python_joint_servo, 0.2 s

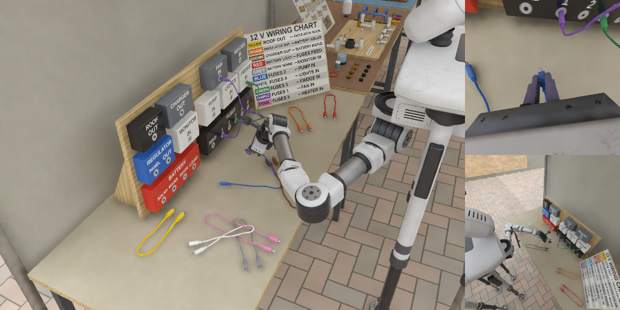R joints -73 79 91 130 122 67 108, 727 2 72, 56 -21 -80, 11 -94 32, 12. Torso joints 659. Base. Camera 145 1166 1051, 39 -69 -61, -88 -46 -4
arm.servo_j([-1.281, 1.376, 1.595, 2.271, 2.124, 1.165, 1.889])
arm.gripper.move(0.012)
torso.move(0.659)
base.move(0.000, 0.000, 0.000)

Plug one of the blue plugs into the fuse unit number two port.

arm.servo_j([-1.238, 1.341, 1.603, 2.268, 2.132, 1.129, 1.888])
arm.gripper.move(0.000)
torso.move(0.661)
